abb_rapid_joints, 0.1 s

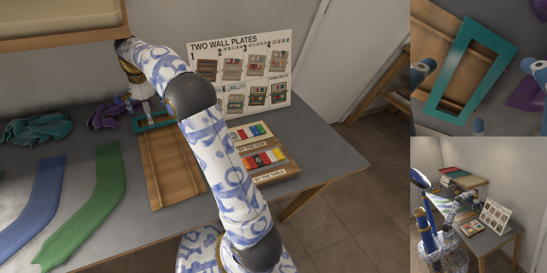R joints -20 38 1 62 -1 80 16, 586 196 48, 0 1 -100, 100 8 0, 124, tips 0 -70 146, 61 35 146, -61 35 146. Torso joints 275. Base. Head -16 50. Camera 14 130 535, 62 -18 -77, -28 -96 0
MoveAbsJ [-19.6,37.8,1.3,62.2,-0.5,79.8,16.0], vmax, fine, tool0;
g_MoveTo 123.8;
Set_thumb [0.0,-69.9,146.4];
Set_index [60.6,34.8,146.5];
Set_middle [-60.7,34.7,146.4];
Set_torso [275.5];
Set_base [0.0,0.0,0.0];
Set_head [-16.1,50.1];

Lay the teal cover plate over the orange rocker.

MoveAbsJ [-19.5,37.8,1.3,65.4,-0.5,76.5,16.0], vmax, fine, tool0;
g_MoveTo 124.1;
Set_thumb [0.0,-70.0,146.4];
Set_index [60.9,34.9,146.4];
Set_middle [-61.0,34.9,146.3];
Set_base [0.1,0.2,0.0];
Set_head [-16.3,50.0];
